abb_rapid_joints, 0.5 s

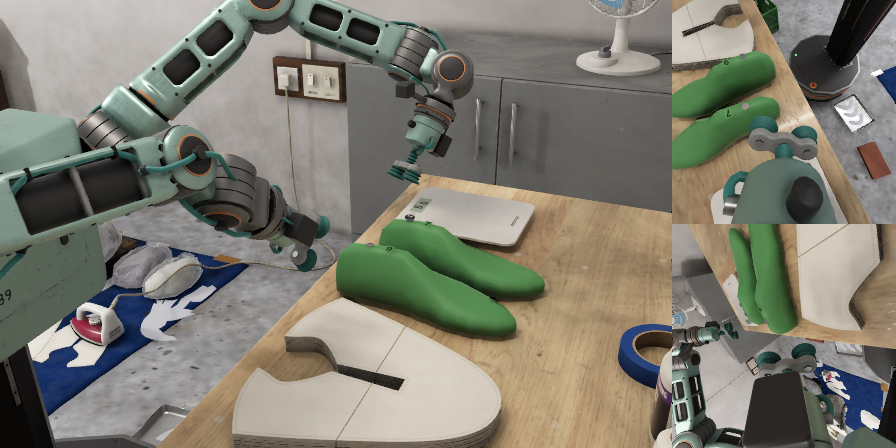R joints 119 11 79 100 34 -10 23, 500 154 152, 18 71 -68, -9 -68 -73, 40. L joints 145 40 -7 76 -15 -88 42, 509 448 127, -22 -60 -77, -80 56 -20, 40. Torso joints 451. Camera 944 -610 637, -42 78 -46, 89 45 -4
T_ROB_R: MoveAbsJ [118.6,11.3,79.2,100.0,34.0,-9.6,23.1], vmax, fine, tool0;
T_ROB_R: g_MoveTo 40.0;
T_ROB_L: MoveAbsJ [145.0,39.6,-7.1,76.4,-14.9,-88.3,41.7], vmax, fine, tool0;
T_ROB_L: g_MoveTo 40.0;
Set_torso [450.7];

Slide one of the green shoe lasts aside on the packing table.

T_ROB_R: MoveAbsJ [98.1,10.2,78.3,105.4,9.1,19.1,11.3], vmax, fine, tool0;
T_ROB_L: MoveAbsJ [129.9,55.0,22.1,68.9,0.9,-87.1,62.7], vmax, fine, tool0;
